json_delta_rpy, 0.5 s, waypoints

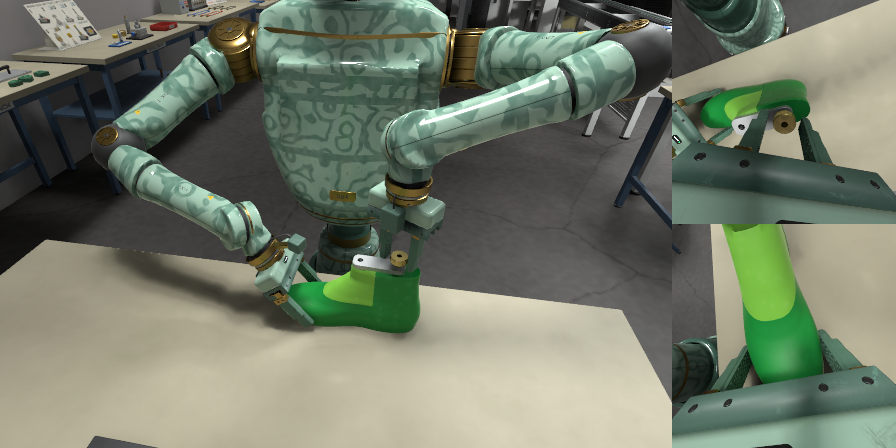R 374 -28 22, 2 61 -79, 100 -3 0, 88. L 381 128 162, 0 0 -100, 53 85 0, 43. Base. Camera 913 100 597, -81 -12 -58, -15 99 0

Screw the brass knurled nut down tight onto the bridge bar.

{"right": {"position": {"x": 0.1, "y": 0.8, "z": -0.4}, "rotation": {"roll": 0.0, "pitch": 0.1, "yaw": 0.0}, "grip": 0.71}, "left": {"position": {"x": -0.1, "y": 0.4, "z": 0.3}, "rotation": {"roll": -0.2, "pitch": 0.1, "yaw": 59.7}}}
